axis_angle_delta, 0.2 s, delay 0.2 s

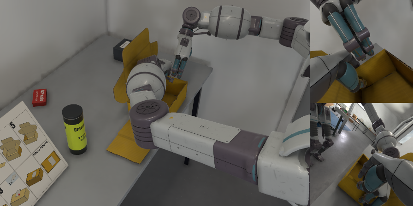R 659 -414 938, 9 16 -98, -18 97 14, 10, tips 22 41 154, 30 72 155, 6 70 155. L 735 -417 860, 11 -25 -96, -7 96 -26, 5, tips 22 -37 153, 29 -61 153, 6 -63 154. Base. Camera 204 752 1810, 33 -69 -65, -88 -47 4

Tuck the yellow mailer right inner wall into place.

right position: 0.1 -0.1 -2.6; gripper: 0.0; thumb: 0.0 1.0 0.0; index: 0.0 -0.8 0.0; middle: 0.0 -0.5 0.0
left position: 0.0 0.0 0.0; rotation: -0.83 0.41 0.39 0.1; gripper: 0.0; thumb: -0.1 -1.4 -0.4; index: 0.0 0.9 -0.4; middle: 0.1 0.6 -0.3
base: 0.0 0.0 0.0
